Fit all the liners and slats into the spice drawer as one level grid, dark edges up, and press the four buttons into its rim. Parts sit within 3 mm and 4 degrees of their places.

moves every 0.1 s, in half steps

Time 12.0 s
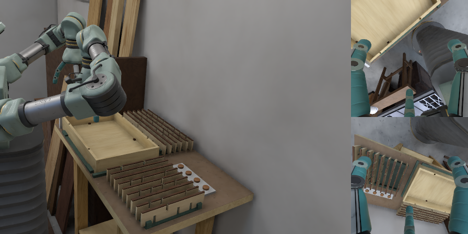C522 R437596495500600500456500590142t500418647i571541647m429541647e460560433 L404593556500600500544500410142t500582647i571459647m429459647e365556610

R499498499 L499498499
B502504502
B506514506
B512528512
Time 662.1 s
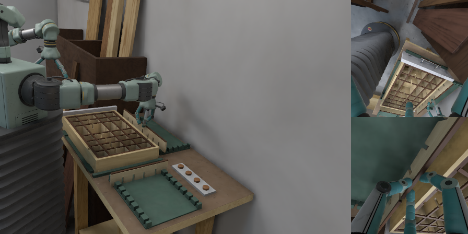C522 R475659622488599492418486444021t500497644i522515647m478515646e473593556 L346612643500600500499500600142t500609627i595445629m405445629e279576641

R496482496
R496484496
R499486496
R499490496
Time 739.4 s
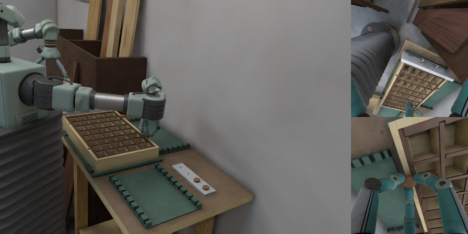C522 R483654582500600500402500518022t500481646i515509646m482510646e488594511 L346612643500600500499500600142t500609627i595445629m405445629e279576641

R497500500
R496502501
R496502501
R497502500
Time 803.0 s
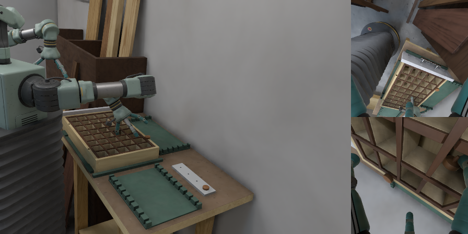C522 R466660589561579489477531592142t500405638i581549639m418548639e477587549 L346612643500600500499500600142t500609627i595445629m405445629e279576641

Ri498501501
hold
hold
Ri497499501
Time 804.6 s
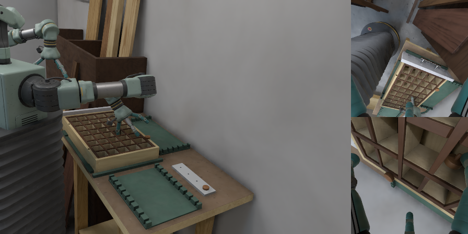C522 R467659589561579489477531592142t500405638i585548638m418548639e477587549 L346612643500600500499500600142t500609627i595445629m405445629e279576641

R501482499
R501482499
R500484500i494499502
R500484500
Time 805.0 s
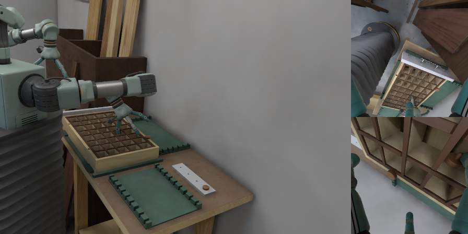C522 R467657589561579489476531592142t500405638i585548637m418548639e477585548 L346612643500600500499500600142t500609627i595445629m405445629e279576641

R500482500
R501484499i494500503
R501486499i494500503
hold
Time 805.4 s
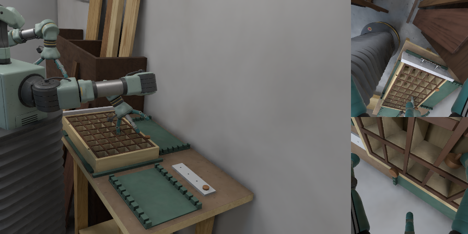C522 R467654589561579489476531592142t500405638i584547637m418548639e477584548 L346612643500600500499500600142t500609627i595445629m405445629e279576641

Ri493500503
hold
Ri493500504
Ri492500504
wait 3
R503494500i492500504
R503492500
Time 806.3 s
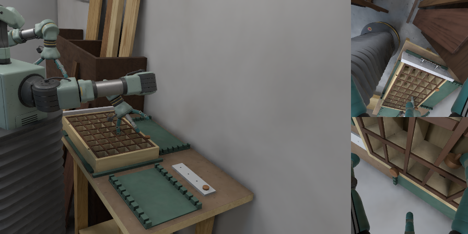C522 R467654589561579489476531592142t500405638i584548638m418548639e477583548 L346612643500600500499500600142t500609627i595445629m405445629e279576641

R500486500i491500504
R500484500
R500482500
R500482500
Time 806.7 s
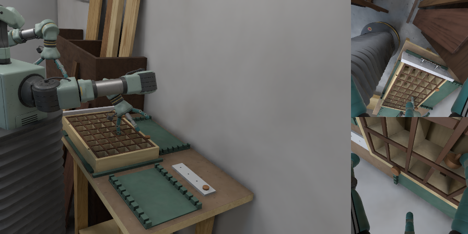C522 R467652589561579489476531592142t500405638i583548638m418548639e477582548 L346612643500600500499500600142t500609627i595445629m405445629e279576641

R500482500
R499482501
R499482501i491499504
R499484501
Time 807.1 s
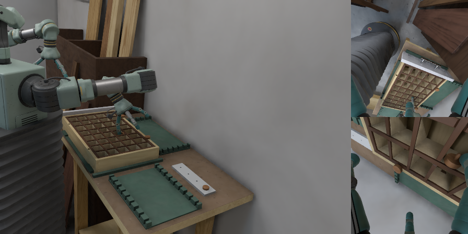C522 R467650589561579489476531592142t500405638i583548638m418548639e477580548 L346612643500600500499500600142t500609627i595445629m405445629e279576641

R500486500
hold
hold
hold
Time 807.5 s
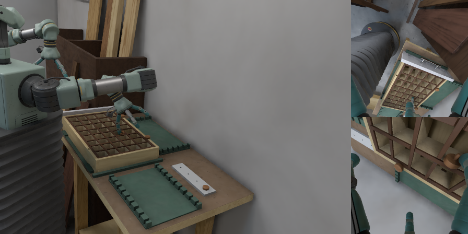C522 R466649589561579489476531592142t500405638i582548638m418548639e477579548 L346612643500600500499500600142t500609627i595445629m405445629e279576641

hold
R501494501
R501490501
R503490500503502503500
R507492499506502508500
R513496496506502517500i492500504
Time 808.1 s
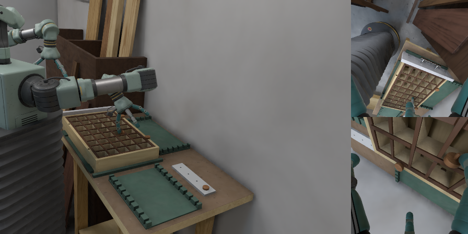C522 R467648589559580489476531592142t500405638i582548638m418548639e477579546 L346612643500600500499500600142t500609627i595445629m405445629e279576641

R516502496507502521500
R517504497506502523500
R517506497506500520500
R514504497506500517500i493499503
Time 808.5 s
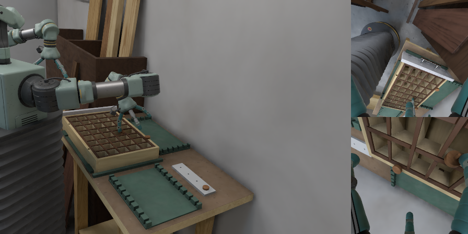C522 R468649589548587491472525593142t500405638i582548638m418548639e481582539 L346612643500600500499500600142t500609627i595445629m405445629e279576641

R510502499504502513500
R507500499
hold
hold
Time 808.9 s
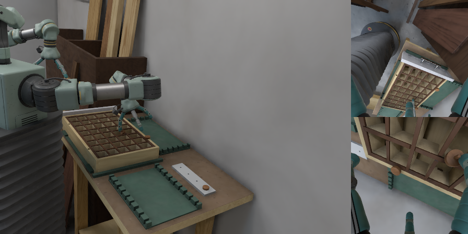C522 R469649589543590493471521593142t500405638i582548639m418548639e483584535 L346612643500600500499500600142t500609627i595445629m405445629e279576641

hold
hold
R503500500503500500500i494499503
R504502499503500503500
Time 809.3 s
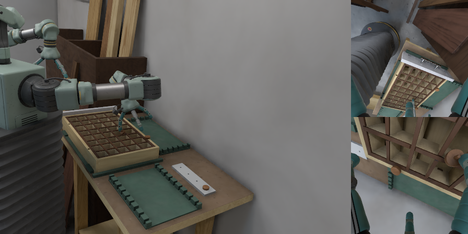C522 R470649589542590493471521593142t500405638i582548639m418548639e483584535 L346612643500600500499500600142t500609627i595445629m405445629e279576641

R508504497501502507500
R511506497503502511500
R516508499503502514500
R516510499504502516500
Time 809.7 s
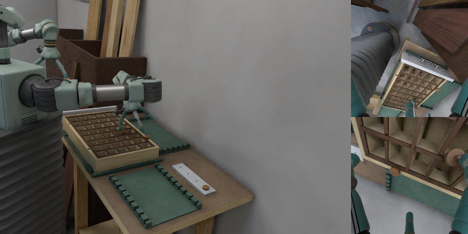C522 R471650589536593494469518593142t500405638i582548638m418548639e484586532 L346612643500600500499500600142t500609627i595445629m405445629e279576641

R516512499503502517500i494499502
R513510499504502516500
R511510500504500516500
R511508500504500513500i494498503
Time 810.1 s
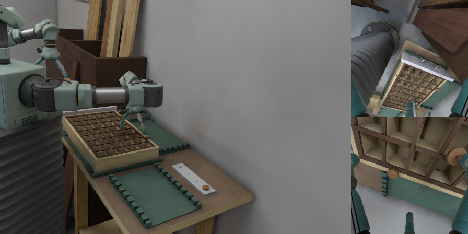C522 R472652589527596496468513594142t500405638i582548638m418548639e485588527 L346612643500600500499500600142t500609627i595445629m405445629e279576641

R508506500501500510500
hold
R501502499501500501500i496498503
Ri497498503
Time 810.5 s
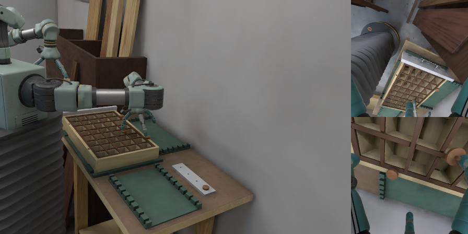C522 R474653589521598497467510594142t500405638i580548638m418548639e486590525 L346612643500600500499500600142t500609627i595445629m405445629e279576641

Ri498498503
hold
hold
Ri498498502
